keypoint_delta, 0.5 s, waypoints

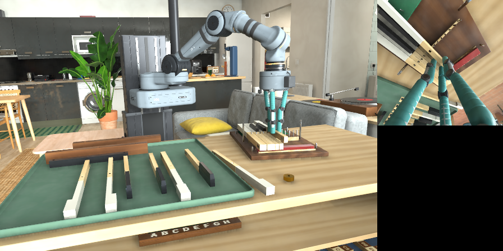R 288 229 949, 0 100 -3, 100 0 5, 20. Base. Camera 303, -1 21 98, 100 4 0

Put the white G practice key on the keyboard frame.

R500508501510500498491500497 B500500500
